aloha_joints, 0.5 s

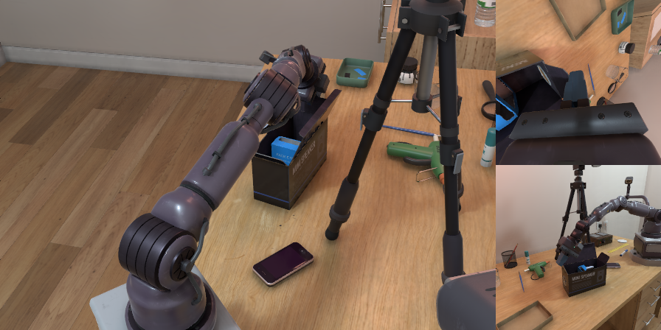R joints -24 71 35 49 126 -31 -57, 541 422 917, 51 39 -77, 67 38 64, 0. Camera -150 -553 1627, 37 70 -61, 86 -50 -5
[-0.422, 1.233, 0.619, 0.848, 2.203, -0.545, -0.997, 0.00]

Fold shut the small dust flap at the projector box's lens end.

[-0.417, 1.071, 0.480, 1.148, 2.181, -0.392, -0.810, 0.00]
